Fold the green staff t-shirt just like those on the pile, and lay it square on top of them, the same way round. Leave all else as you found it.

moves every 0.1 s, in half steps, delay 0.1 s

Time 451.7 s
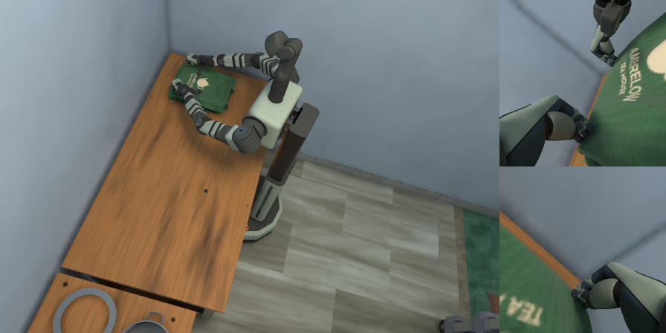C561 R477907637469593522424462554000t511545601i517539604m503543606r490539602e576846596 L464907588480593532550538422000t510450600i517464603m502460605r489461602e507851487

R502510497t506529479 L503508495t507472480i498519488m502513492
R502510497t506529479i499483490 L502510497t508473480
R502510497m501486492 L502510497m502513492
R502510497t507529479i498482489 L500510496t507473479
R502498497 L502496497t508472479i496521487
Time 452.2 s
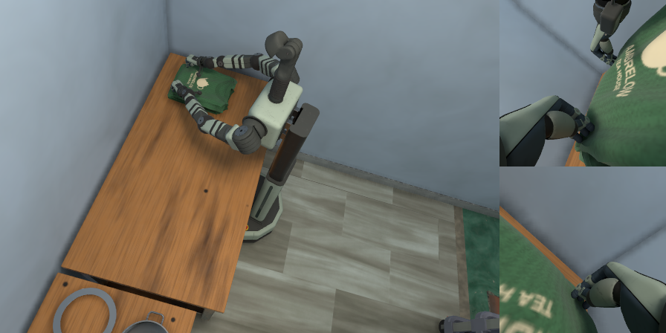C561 R477909637469593522425462554000t511547601i517536603m503543606r490539602e575847595 L464910588480593532550538422000t511449600i518463603m503460605r489462602e508851489

hold
Li496521487
hold
R502498497
hold
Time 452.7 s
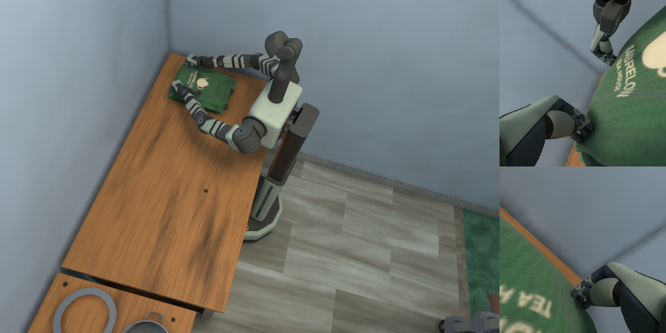C561 R477909637469593522424462554000t511548600i518537603m503543606r490539602e575847595 L464909588480593532550538422000t511448600i518462604m503460605r489462602e508851489

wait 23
Li496522486
hold
hold
hold
R504488498 L503486495
R505476496 L506474494
R508466495 L509466493
R511462493 L514464492
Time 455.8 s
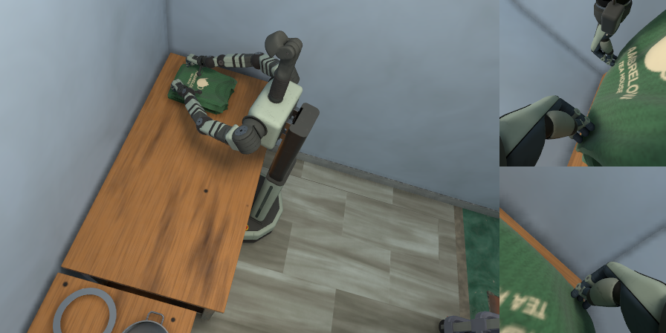C561 R477907637470593522424463554000t511549600i518537603m503543606r490539602e577846596 L464907588480593532550538422000t511448600i518462604m503460605r489462602e506852487

R520464491 L520466491
R527470486 L528472489
R535478481 L537478489
R539484481t503508496i499493496m501492496r500504500 L544486489t501515505i500496502m500498500r500496500e505518484
R541492478t502505499i500495497m500494497e542500508 L545490487t501516504i500495502e509520485
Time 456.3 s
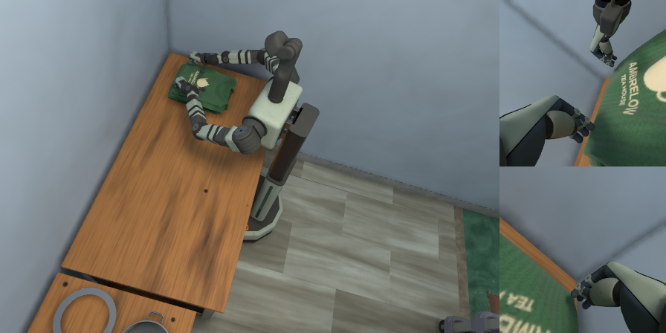C561 R483899634469593522424462553000t511549600i518537603m503543606r490538602e585842601 L470900587480593532550538422000t511448600i518462604m503460605r489462602e503854480

R541496478t502502500i500497497m500494497 L544494489
R537496480t501498502i501500498m500495498 L539496489t500508503i500501499m500500499
R531498483t499489503i500504500m501499500 L532498489
R517500487 L518498492
Rt499490503 L507498497t499509503i501498500m500499500
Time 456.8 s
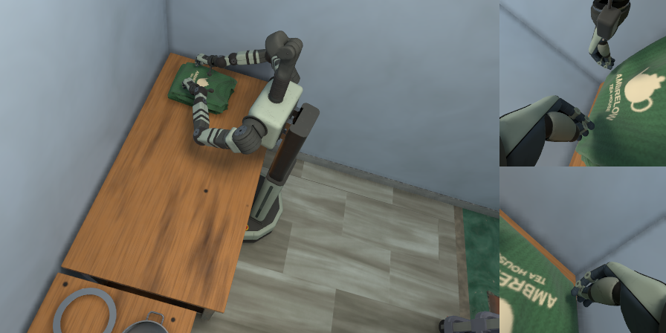C561 R493898630469593522424462553000t512546602i519539602m502543606r490542602e596841604 L481898584480593532550538422000t511453600i518460604m503459605r489458602e504858476

R501498498t499494502i501500500m501498498 Li501498501
Li501498501
Rt498491502i501502501m500499499 Lt498508502i501498501
Rt497491503 Li502498501
R501496498t497495502i501501501m500498499
R503496499 L501498498
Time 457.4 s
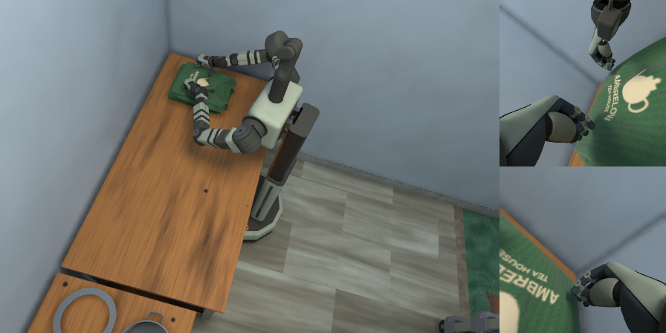C561 R493899629469593522424462553000t512545602i520540603m503543606r490542602e596840604 L481898584480593532550538422000t512453599i520461604m503459605r489458602e504858476

Rt497491502i501503501m500499499
Rt497490503m500499500 Lt497507502
Li501498501
Ri501502501
hold
Rt497492502
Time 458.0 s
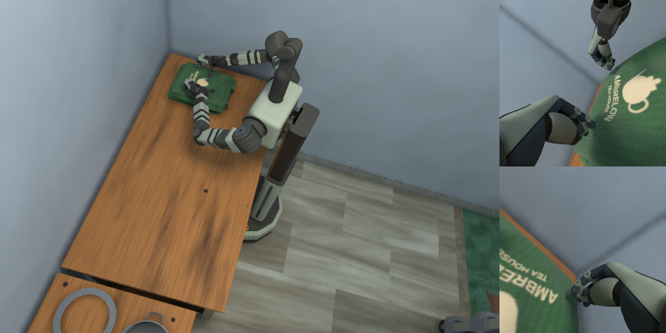C561 R493898630469593522424462553000t512543603i521542604m502542606r490542602e596840604 L481898585480593532550538422000t512454599i521460605m503459604r489458602e504858476

hold
hold
Li501498501
hold
Lt496506502
hold
hold
Lt496506502i501499500
hold
Lt496506502
Lt496506502
Ri501502501 Lm500499500
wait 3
Li502497501
Rt497495501i500499500
Rm500500499 Lt495506503
hold
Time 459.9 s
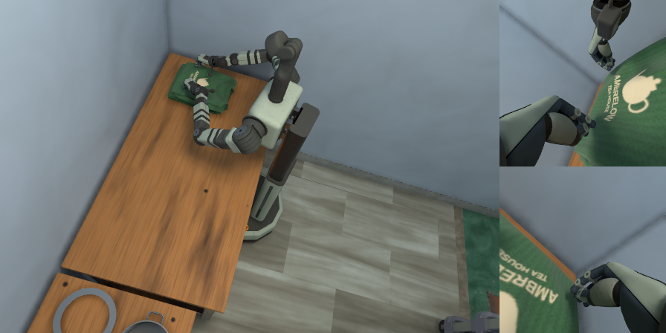C561 R493898630469593522424462553000t512542603i522542604m502542606r490542602e596840604 L481898585480593532550538422000t512455599i522460605m503460604r489458602e504858476

hold
Rt497496501
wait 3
Ri499500499
hold
Li500499501
Rt497497501i500499500m500499500
hold
R500502496t498496501i500499500 L501502498
R502506497t498495501 L502506497
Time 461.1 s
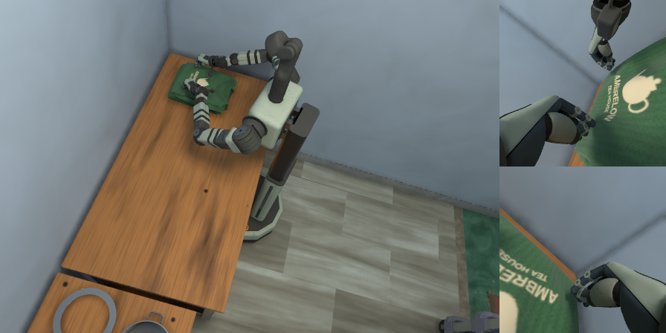C561 R493898630469593522424462553000t511543603i521541604m502542606r490542602e596840604 L481898585480593532550538422000t512455600i522459605m503460604r489458602e504858476

R502508497i499500500 L502510497
R502508497 L502510497i499500500
R503510495 L504510498
R503510495 L502510497
R502510497 L502510497
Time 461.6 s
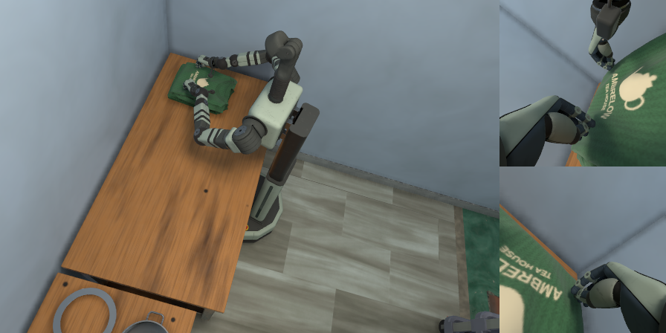C561 R494901629469593522424462553000t511542603i521541604m502541606r490542602e596841603 L482901585480593532550538422000t512455600i521459605m503460604r489458602e505858476

R500508496 L502510497
R500508496t497496501 L502510497
R502510497t499509497i499492497m501496498r500496500 L502510497
R502510497t502524487i497484493m502491495 L502510497
R502508497t505534476i495480489m502488492 L502510497
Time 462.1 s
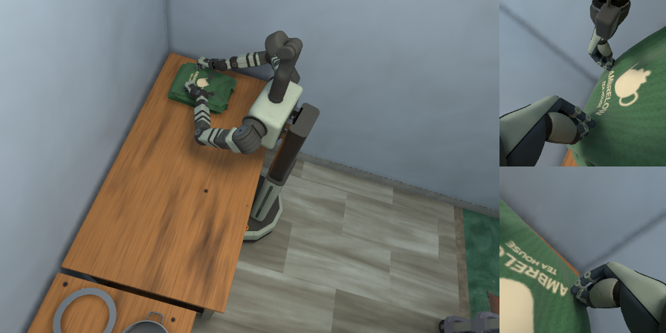C561 R494904629469593522424462553000t511543603i521540603m502541606r490542603e595842603 L482904584480593532550538422000t512455600i521459605m503460604r489458602e505859477

R502508497 L502510497t497503501i499504498m500502500r500503500e511506504
R502510497t506526480i499482489 L502510497t500485494i497513494m501506498r500504500
R501510498t506525481m501488493 L502510497t503472484i495519489m502510495
R501508498 L499508497t505468479i497523486m502512493
R500508496t506525481i498482489 L499510497
